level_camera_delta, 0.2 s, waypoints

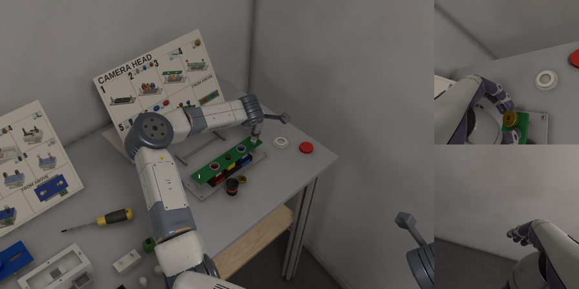R 438 823 397, 0 100 0, 95 0 30, 96, tips 15 -12 123, 21 106 124, 4 106 125, -13 107 122, -28 104 102. L 126 1015 1027, -1 100 -1, -21 -1 -98, 29, tips 15 -24 124, 24 -69 125, 6 -69 125, -10 -40 63, -21 -39 56. Base. Camera 1097, 0 72 70, 100 0 0

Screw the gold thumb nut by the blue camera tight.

R500499500 L500500501500449500501t500500500i500500500m500500500r500500502l500500501 B500500500
